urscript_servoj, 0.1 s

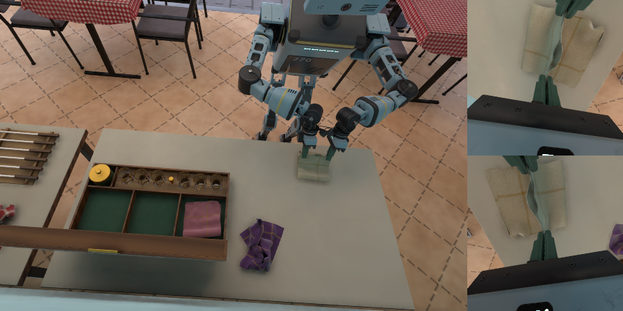R joints 114 19 -89 85 66 -76 -23, 626 -50 71, 38 7 -92, 93 0 38, 2. L joints 113 21 -88 85 66 -77 -24, 628 63 70, 38 -7 -92, -93 0 -38, 2. Torso joints 371. Base. Camera 1213 -401 1022, -50 3 -86, -6 100 6
servoj([1.9888, 0.3347, -1.5458, 1.4791, 1.1507, -1.3303, -0.4019]) # right
rq_move(250) # right
servoj([1.9771, 0.3607, -1.5303, 1.4877, 1.1438, -1.3402, -0.4167]) # left
rq_move(249) # left
set_torso([0.371])
set_base([0.000, 0.000, 0.0000])

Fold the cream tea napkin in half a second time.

servoj([1.9685, 0.3512, -1.5544, 1.5317, 1.1309, -1.3331, -0.3631]) # right
rq_move(255) # right
servoj([1.9566, 0.3829, -1.5390, 1.5464, 1.1222, -1.3422, -0.3768]) # left
rq_move(242) # left
